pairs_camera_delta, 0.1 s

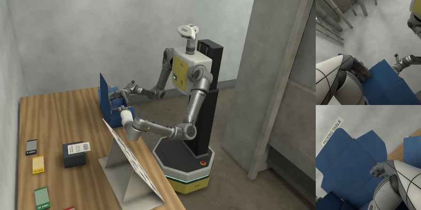R -284 -33 1862, 11 59 -80, -98 -9 -20, 104, tips 8 -17 130, 24 122 128, 7 124 127, -7 127 124. L -207 76 1631, -34 15 93, 20 98 -9, 70, tips 12 -8 134, 25 -93 136, 7 -94 135, -11 -94 132. Base. Camera 1009, 5 -86 -50

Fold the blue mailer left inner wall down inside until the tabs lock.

R: position x=+1 y=+5 z=+1 rotation rx=-0.8 ry=-0.2 rz=-0.7 thumb thumb_x=-1 thumb_y=-1 thumb_z=-2 index index_x=+0 index_y=-1 index_z=+0 middle middle_x=-1 middle_y=-2 middle_z=+1 ring ring_x=-4 ring_y=-6 ring_z=+3 | L: position x=-3 y=-6 z=+8 rotation rx=+0.1 ry=+0.0 rz=+0.0 grip=+1 thumb thumb_x=+0 thumb_y=+1 thumb_z=+0 index index_x=+0 index_y=-1 index_z=+0 middle middle_x=+0 middle_y=+0 middle_z=+0 ring ring_x=+0 ring_y=+0 ring_z=+0 | base forward=+0 left=+0 turn_left=+0.0
